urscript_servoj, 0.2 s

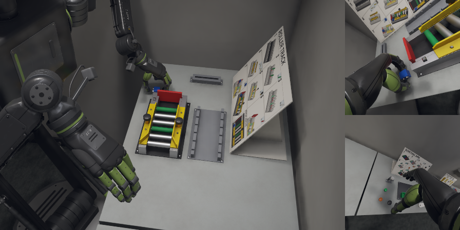R joints 82 49 -49 112 -115 103 -131, 487 -228 373, 0 0 -100, 100 0 0, 96, tips 15 -12 123, 21 106 124, 4 106 125, -13 107 122, -28 104 102. L joints 80 104 -139 137 -6 -53 107, 227 406 25, -1 0 -100, -88 -47 1, 46, tips 15 -17 124, 24 -77 125, 6 -77 125, -10 -40 66, -21 -39 60. Torso joints 461. Base. Camera 807 -580 991, -33 64 -70, 88 47 1
servoj([1.4254, 0.8610, -0.8466, 1.9578, -2.0005, 1.8054, -2.2798]) # right
rq_move(0) # right
set_thumb([0.015, -0.012, 0.123]) # right
set_index([0.021, 0.106, 0.124]) # right
set_middle([0.004, 0.106, 0.125]) # right
set_ring([-0.013, 0.107, 0.122]) # right
set_little([-0.028, 0.104, 0.102]) # right
servoj([1.3913, 1.8088, -2.4315, 2.3834, -0.1050, -0.9333, 1.8746]) # left
rq_move(134) # left
set_thumb([0.015, -0.017, 0.124]) # left
set_index([0.024, -0.077, 0.125]) # left
set_middle([0.006, -0.077, 0.125]) # left
set_ring([-0.010, -0.040, 0.066]) # left
set_little([-0.021, -0.039, 0.060]) # left
set_torso([0.461])
set_base([0.000, 0.000, 0.0000])

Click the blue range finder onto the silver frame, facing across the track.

rq_move(157) # left
set_thumb([0.015, -0.022, 0.124]) # left
set_index([0.023, -0.073, 0.125]) # left
set_middle([0.006, -0.072, 0.125]) # left
set_little([-0.021, -0.039, 0.059]) # left
set_base([0.000, 0.000, -0.0002])
